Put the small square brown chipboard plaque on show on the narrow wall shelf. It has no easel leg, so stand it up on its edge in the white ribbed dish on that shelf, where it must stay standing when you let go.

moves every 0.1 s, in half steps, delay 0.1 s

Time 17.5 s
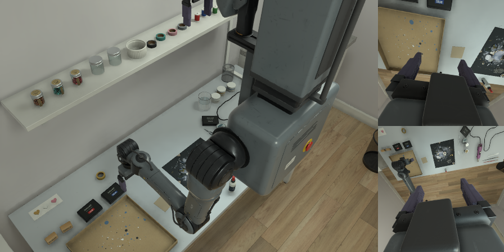C546 R511651529500600500570500571094e579600495 L446809466500600500570500571094e508763400

hold
B500495500
B500484500
B500469500
B500456500
B500447500
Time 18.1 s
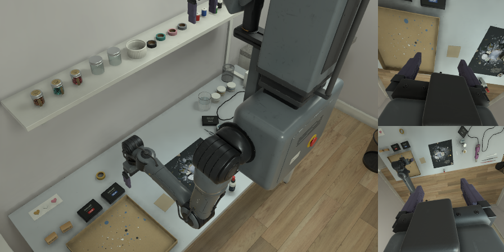C546 R517651535500600500570500571094e583600499 L452809472500600500570500571094e512763405

B500444501
B500447501
B500454500
B500465500
B500480500
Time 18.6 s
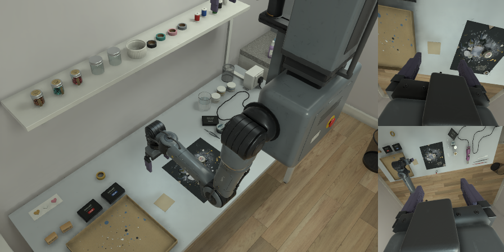C546 R537651555500600500570500571094e603600520 L472809493500600500570500571094e532763425

hold
hold
hold
hold
hold
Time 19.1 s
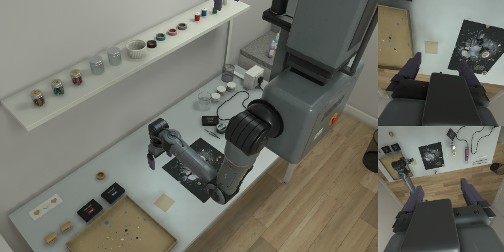C546 R539651557500600500570500571094e607600523 L474809495500600500570500571094e536763429

hold
L499516491
L497534478500498500500
L499554465500496500500
L497568459500496500500
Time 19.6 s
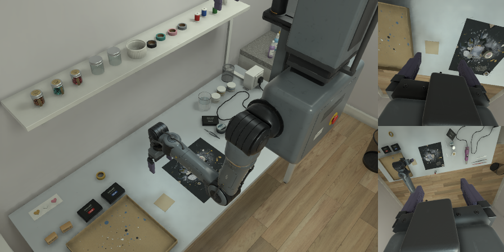C546 R539651557500600500570500571094e607600523 L474815491500600500569500572094e537764428

L498580456500494500500
L497586459500492500500
L499592465500492500500
L497592473501494502500
L498586482501496502500
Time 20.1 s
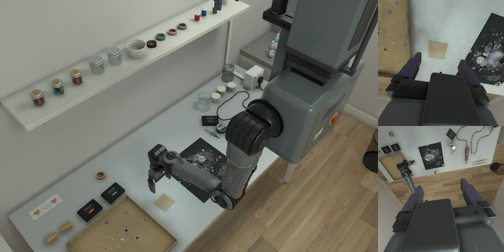C546 R539651557500600500570500571094e607600524 L473838481501600500565500576094e541764424

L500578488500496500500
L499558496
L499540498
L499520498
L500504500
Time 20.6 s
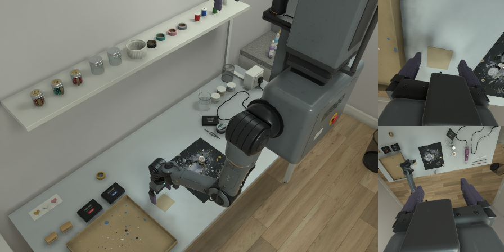C546 R539651557500600500570500571094e607600523 L473855479501600500563500578094e538764426

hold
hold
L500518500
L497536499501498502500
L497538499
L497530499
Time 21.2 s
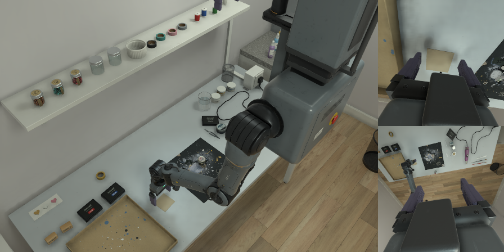C546 R539651557500600500570500571094e607600523 L473859479500600500563500578094e536764427

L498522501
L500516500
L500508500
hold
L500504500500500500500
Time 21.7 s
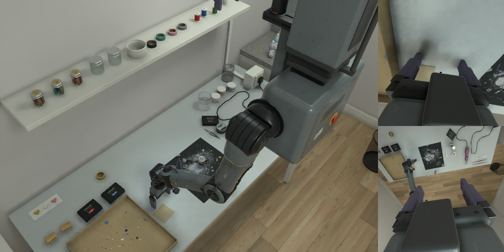C546 R539651557500600500570500571094e607600524 L472864479500600500562500578094e533763430

hold
L500500500500500500488
L501488497
L500472493500498500500
L499472469500496500500
L498482446500496500500
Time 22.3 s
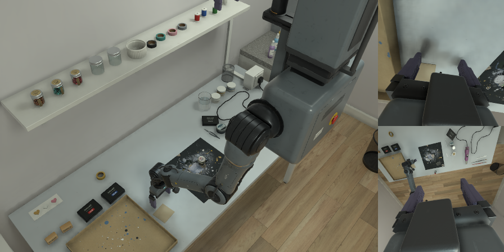C546 R539651557500600500570500571094e607600523 L472861478500600500562500579089e535763428

L499496433500496500500
L499508441
L499518465
L498524487
L499520498
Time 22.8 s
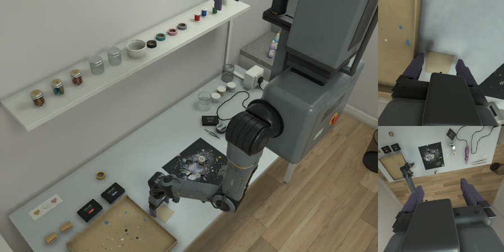C546 R539651557500600500570500571094e607600524 L472861464500600500560500580082e540764421

L500514500
L502508499
hold
L500502500
hold
L500502500500500500497
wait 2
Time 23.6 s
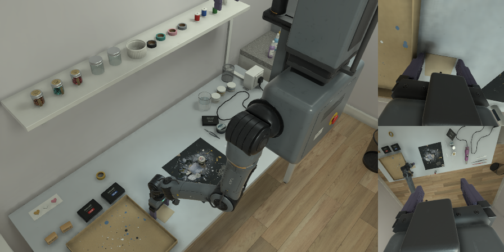C546 R539651557500600500570500571094e607600524 L472864464500600500560500580082e539764421

L500502500500500500496
L500502500500500500508
L500502500500500500497
hold
hold
L500502500500500500497
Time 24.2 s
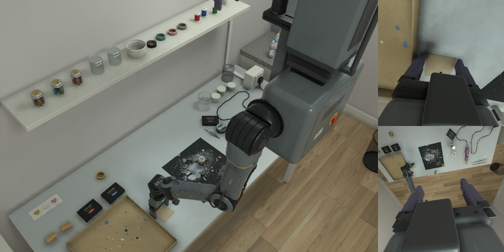C546 R539651557500600500570500571094e607600524 L472864463500600500560500580076e539764421

hold
L500500500
L500486500
L502466499
L502450496
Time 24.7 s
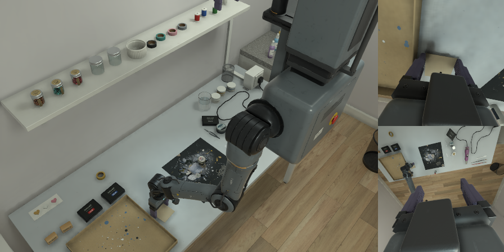C546 R539651557500600500570500571094e607600523 L472862464500600500560500580075e539764421

L504444495
L505452497
L505466497
L503482498
hold
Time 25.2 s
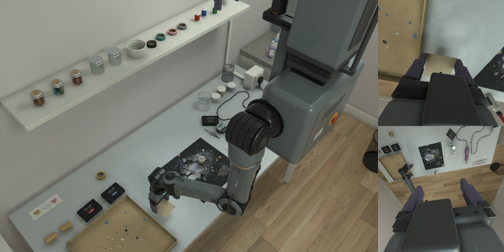C546 R539651557500600500570500571094e607600523 L473850462500600500560500580075e546764417

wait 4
L497500499
hold
hold
hold
L500478500
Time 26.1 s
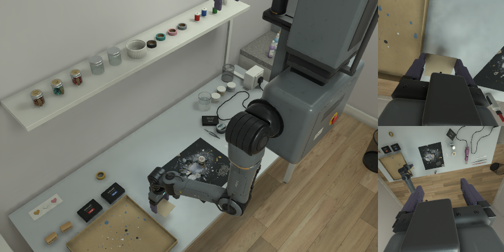C546 R539651557500600500570500571094e607600523 L473850462500600500560500580075e546764417

L499454503501500502500
L501432509503500505500
L499414517507500507500
L498406530510500512500
L499404542513502516500
